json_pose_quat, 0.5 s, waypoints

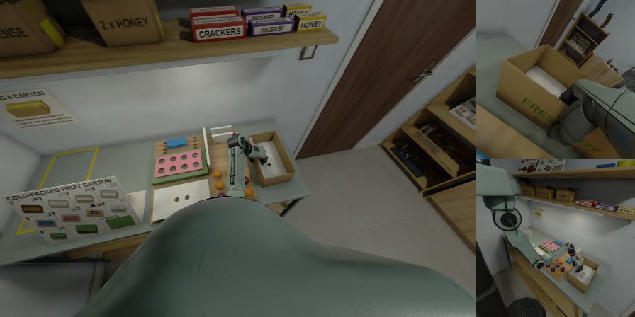R 587 -224 45, 0 0 -100, 4 -100 0, 18, tips 19 36 148, 27 73 150, 5 73 150, -17 73 146. Base. Head -12 57. Camera 98 -14 871, 53 -11 -84, -20 -98 0
{"arm": {"position": [0.587, -0.224, 0.045], "rotation": [0.001, 1.000, 0.019, 0.002], "gripper": 0.018, "thumb": [0.019, 0.036, 0.148], "index": [0.027, 0.073, 0.150], "middle": [0.005, 0.073, 0.150], "ring": [-0.017, 0.073, 0.146]}, "base": [0.000, 0.000, 0.000], "head": [-0.203, 1.000]}

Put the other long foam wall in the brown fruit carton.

{"arm": {"position": [0.588, -0.224, 0.045], "gripper": 0.044, "thumb": [0.019, 0.025, 0.149], "index": [0.027, 0.087, 0.150], "middle": [0.005, 0.087, 0.150], "ring": [-0.017, 0.088, 0.146]}, "head": [-0.205, 0.999]}
